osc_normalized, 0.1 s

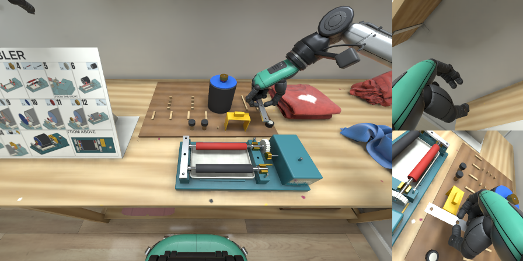R 535 -208 99, -5 -10 -99, 9 99 -11, 4, tips 18 34 106, 18 61 108, 7 45 64, -10 42 57, -22 41 52. L 577 335 352, 48 9 -87, -86 -15 -49, 38, tips 15 -20 125, 24 -73 125, 6 -73 125, -10 -40 66, -21 -39 59. Base. Head 0 34. Camera 203 0 373, 65 0 -76, 0 -100 0

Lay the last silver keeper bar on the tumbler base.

[-0.002, 0.000, 0.001, 0.000, 0.000, 0.000, 1.00, 0.000, 0.000, 0.000, 0.000, 0.000, 0.000, 0.000, 0.000, 0.000, 0.000, 0.000, 0.000, 0.000, 0.000, 0.000, 0.000, 0.000, 0.000, 0.000, 0.000, 0.000, 0.21, 0.000, 0.000, 0.000, 0.000, 0.000, 0.000, 0.000, 0.000, 0.000, 0.000, 0.000, 0.000, 0.000, 0.000, 0.000, -0.157, 0.042, 0.001, 0.000, 0.000]
